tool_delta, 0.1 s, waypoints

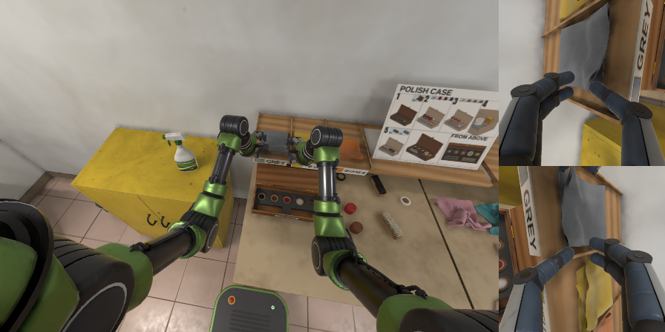R 173 636 562, -27 60 75, 10 -76 64, 20, tips 0 -19 146, 12 18 147, -12 18 147. L 52 637 590, 49 60 64, -10 76 -64, 20, tips 0 19 145, 12 -18 146, -12 -18 146. Base. Camera 1811, 0 80 59, 100 0 0

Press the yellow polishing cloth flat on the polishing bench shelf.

R497487475500500500501t500499500i500501500m500500500 L495513475500500500501t500500501i500500500m500500500 B499500500
